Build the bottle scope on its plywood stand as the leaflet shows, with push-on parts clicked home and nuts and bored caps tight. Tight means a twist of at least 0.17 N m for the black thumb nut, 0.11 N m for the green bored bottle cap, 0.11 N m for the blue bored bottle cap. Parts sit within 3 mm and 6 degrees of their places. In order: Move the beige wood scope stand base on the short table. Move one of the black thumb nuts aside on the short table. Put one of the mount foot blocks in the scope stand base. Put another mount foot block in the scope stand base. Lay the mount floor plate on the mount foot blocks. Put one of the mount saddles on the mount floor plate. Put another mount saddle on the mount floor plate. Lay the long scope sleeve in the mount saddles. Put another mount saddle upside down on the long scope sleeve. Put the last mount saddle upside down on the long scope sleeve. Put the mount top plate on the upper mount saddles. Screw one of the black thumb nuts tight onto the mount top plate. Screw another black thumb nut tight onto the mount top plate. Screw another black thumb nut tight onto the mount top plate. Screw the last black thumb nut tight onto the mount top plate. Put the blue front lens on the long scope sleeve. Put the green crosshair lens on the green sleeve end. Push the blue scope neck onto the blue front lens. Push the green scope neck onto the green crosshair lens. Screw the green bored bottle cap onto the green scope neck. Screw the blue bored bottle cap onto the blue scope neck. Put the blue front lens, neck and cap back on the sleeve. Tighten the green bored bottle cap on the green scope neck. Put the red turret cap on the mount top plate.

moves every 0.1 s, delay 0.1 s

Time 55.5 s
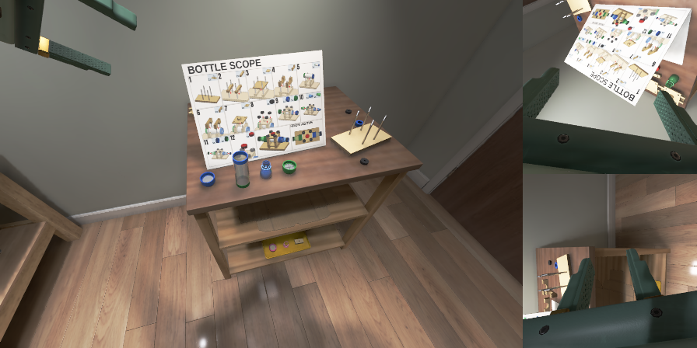C547 R643573301525564572538563432038e622578202 L443527346563561547424561523110e377548284 E503548

B506566421
B506565422
B505564426
B505563427
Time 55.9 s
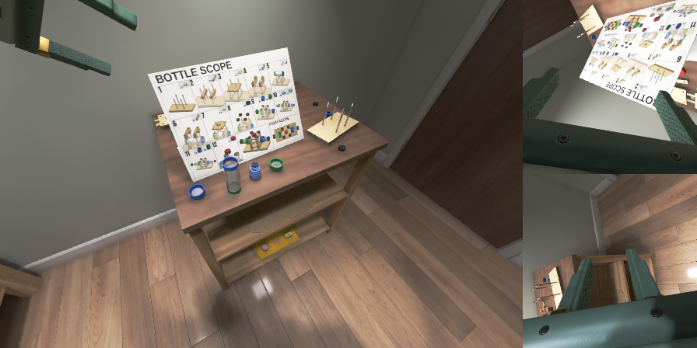C547 R643573301524564572538563432038e625577205 L443527346563561547424560523110e378548280 E503548

B505560429
B505558431
B504556434
B503554437
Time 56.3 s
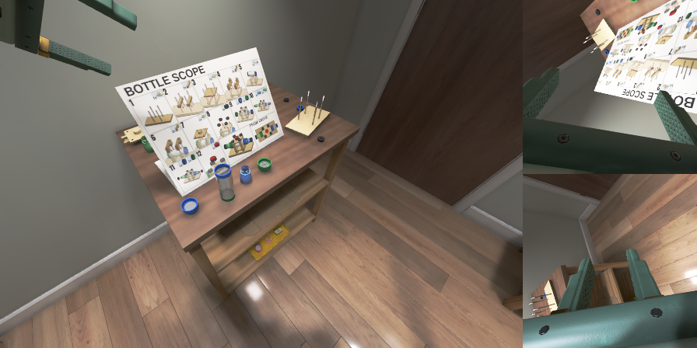C547 R643573301524564572538563432038e624577205 L443527346563561547424560523110e378548281 E503548

B503552440
B504548443
B503545446
B502542450
